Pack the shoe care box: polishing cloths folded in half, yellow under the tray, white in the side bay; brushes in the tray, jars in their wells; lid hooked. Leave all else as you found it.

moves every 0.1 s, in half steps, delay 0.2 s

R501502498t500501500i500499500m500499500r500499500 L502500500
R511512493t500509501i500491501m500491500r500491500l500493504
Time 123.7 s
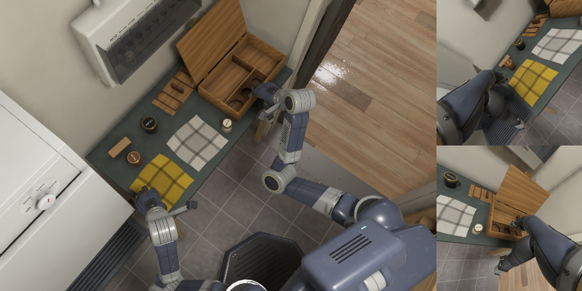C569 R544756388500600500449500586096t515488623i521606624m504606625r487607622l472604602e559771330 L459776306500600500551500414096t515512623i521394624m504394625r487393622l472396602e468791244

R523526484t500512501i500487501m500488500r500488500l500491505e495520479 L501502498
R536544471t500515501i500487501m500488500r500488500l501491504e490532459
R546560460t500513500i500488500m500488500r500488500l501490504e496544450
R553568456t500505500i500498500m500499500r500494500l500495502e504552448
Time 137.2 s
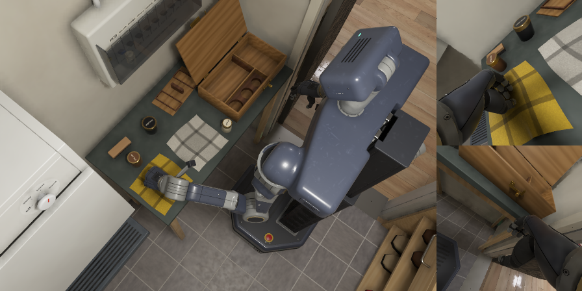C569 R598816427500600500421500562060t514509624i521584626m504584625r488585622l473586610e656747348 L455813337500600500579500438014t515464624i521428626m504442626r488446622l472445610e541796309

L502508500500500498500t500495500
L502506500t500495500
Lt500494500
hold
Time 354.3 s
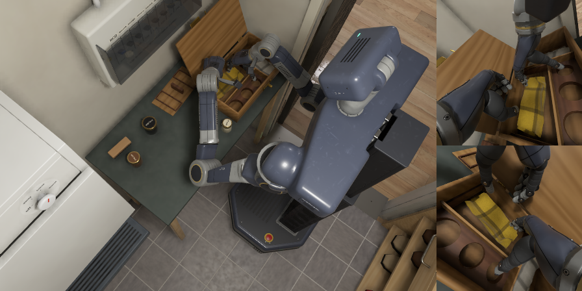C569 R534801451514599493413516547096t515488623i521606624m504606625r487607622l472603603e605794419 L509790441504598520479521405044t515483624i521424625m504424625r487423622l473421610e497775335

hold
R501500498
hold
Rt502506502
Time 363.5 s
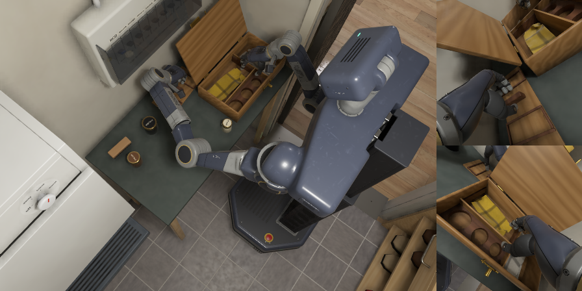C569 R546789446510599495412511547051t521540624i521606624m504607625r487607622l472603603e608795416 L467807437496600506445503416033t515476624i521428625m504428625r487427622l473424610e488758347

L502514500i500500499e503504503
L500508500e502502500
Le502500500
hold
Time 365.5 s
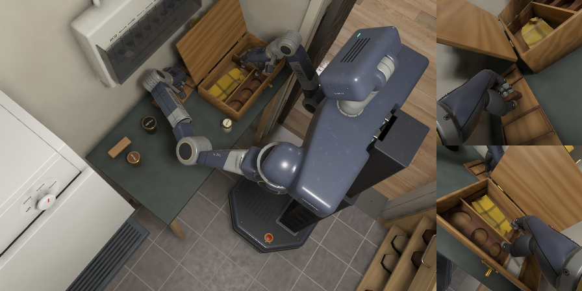C569 R546789446510599495412511547051t521540624i521606624m504607625r487607622l472603603e608795417 L467810438495600505445502416013t515470625i521442625m504443626r487443622l473444609e488759348

Lt500493499i500502499m500503499
Lt501482495i500507496m500506498r501502499l500499500
L501500498t503473490i499512494m500508497r501503499
L505492497500496500500t503472489i499514494m500508496
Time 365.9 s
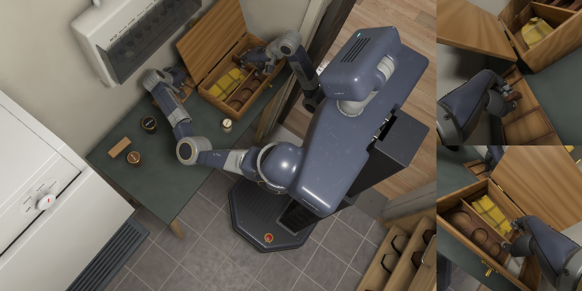C569 R546789446510599495412511547051t521540624i521606624m504607625r487607622l472603603e608795417 L467810438495600505445502416011t515469624i521443626m504443625r487443621l473447609e488759348

L509486494500492500500i499515494m501509496l500501500
L510486489500486500500i499516493
L509490487500482500500i499517493
L507496486500480500500m500509496r500502499
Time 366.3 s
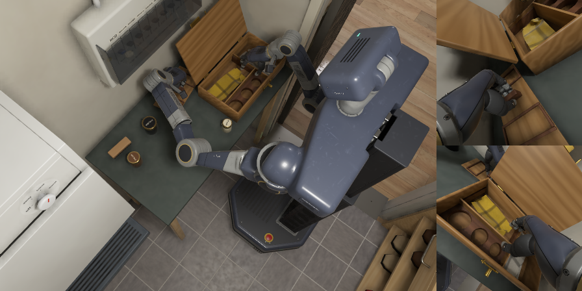C569 R546789446510599495412511547051t521540624i521606624m504607625r487607622l472603603e608795417 L468809437495600504449501414008t516466624i521443625m504444625r488444621l473446609e488760344

L503496485500478500500
L502498481500480500500
L503496479500480500500
L505496478500480500500
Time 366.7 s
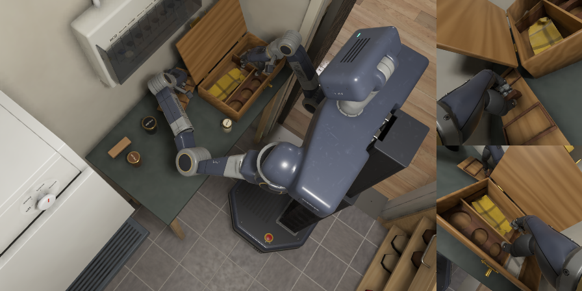C569 R546789446510599495412511547051t521540624i521606624m504607625r487607622l472603603e608795417 L469807434495600504463501407008t516466624i521443625m504444625r488444621l473447609e488764338

L505494476500480500500
L504494472500480500500
L503492468500478500500
L502490465500478500500
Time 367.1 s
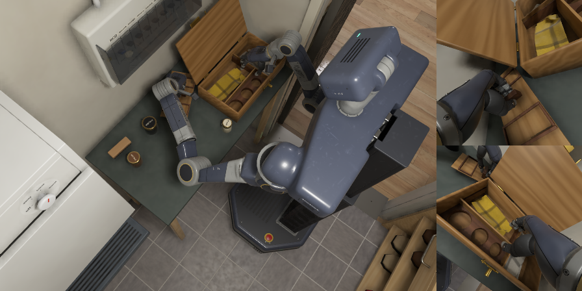C569 R546789446510599495412511547051t521540624i521606624m504607625r487607622l472603603e608795417 L469806430494600503475501403008t516466624i521443625m504444625r488444621l473447609e489767332

L503488460500480500500t501474489i499516493e507512461
L502484456500486500500
L499482451500492500500
L496478448498494500500
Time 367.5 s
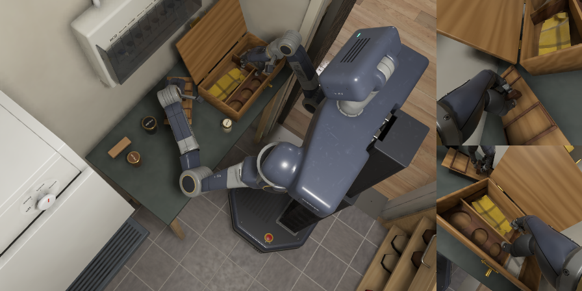C569 R546789446510599495412511547051t521540624i521606624m504607625r487607622l472603603e608795417 L470804422494600502491502400008t516466624i521443625m504444625r488444621l473447609e491771324

L496474448
L499470451500498500500
L503464454
L507460461500504500500t500474489m501509495r500501500
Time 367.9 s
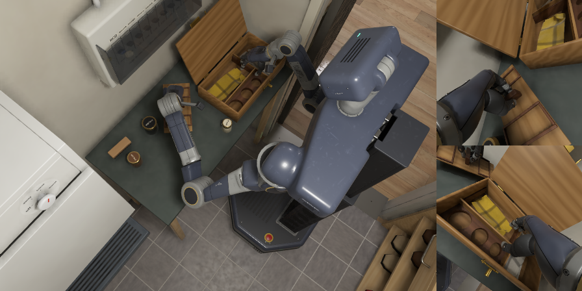C569 R546789446510599495412511547051t521540624i521606624m504607625r487607622l472603603e608795416 L468799412494600502497501400008t516466624i520443625m504444625r488445621l473447609e492773316

L509460471498510500500
L510468481498510499500
L507478488500506498500e490486492
L504490493500504500500
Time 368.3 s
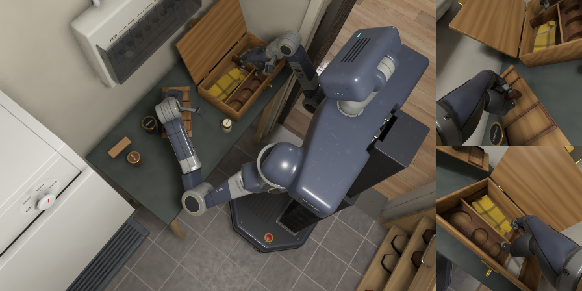C569 R546789446510599495412511547051t521540624i521606624m504607625r487607622l472603603e608795416 L470790403493600502493501400008t516466624i520443625m504444625r488444621l473447609e492772311

hold
hold
L502500500
B499500500
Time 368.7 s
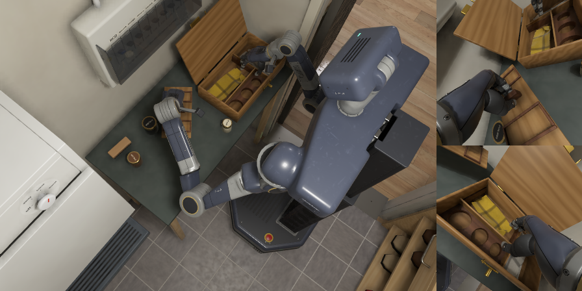C569 R546789446510599495412511547051t521540624i521606624m504607625r487607622l472603603e608795416 L470788402494600502490501400008t516466624i520443625m504444625r488444621l473447609e491771310

B490500500
Lt499474489r500502499 B475500500
B461500500
B455500501
B458500501
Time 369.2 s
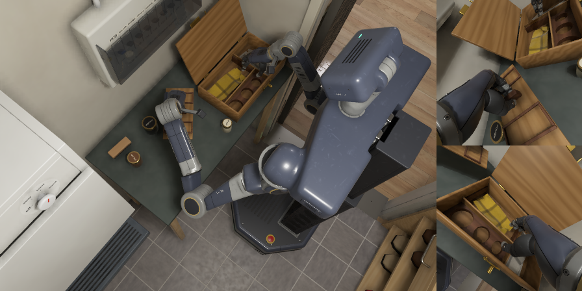C569 R551790442510599495412511547051t521540624i521606624m504607625r487607622l472603603e616795410 L475789398494600501490501400008t516466624i520443625m504444625r487444621l473447609e499771304

B470500500
R493506506500500500500 B487500500
hold
hold
